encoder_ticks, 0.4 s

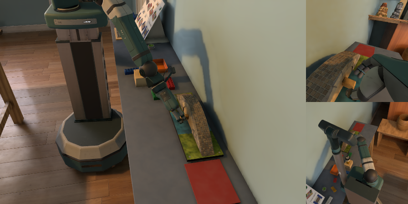R joints -40 79 61 -8 46, 620 517 858, -4 53 -85, 100 9 1, 42, tips 15 18 124, 21 76 125, 4 76 125. Torso joints 761. Base. Camera 1415 321 1565, -78 7 -62, 9 100 1
1592,2945,2742,1962,2567,42,15,18,124,21,76,125,4,76,125,761,0,0,2048

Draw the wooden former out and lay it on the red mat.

1586,2975,2705,1969,2570,43,15,18,124,21,76,125,4,76,125,761,0,0,2048
